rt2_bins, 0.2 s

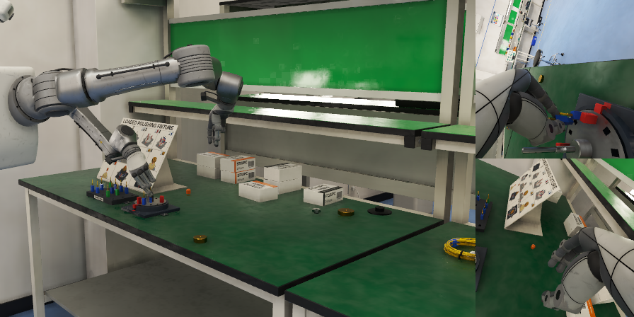R 661 -396 242, -5 8 -100, 75 66 2, 40, tips 14 23 134, 26 79 135, 7 79 135, -11 43 71. L 486 -243 74, 26 -42 -87, 76 64 -8, 0, tips 17 -40 133, 17 -62 135, 7 -49 68, -11 -46 60. Base. Camera -944 -1373 515, 86 47 -18, 48 -88 0

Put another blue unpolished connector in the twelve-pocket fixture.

0 128 128 128 128 128 128 156 128 128 128 128 128 128 128 128 128 128 128 128 128 128 124 128 128 127 254 128 128 127 128 128 128 128 128 128 128 128 128 128 128 128
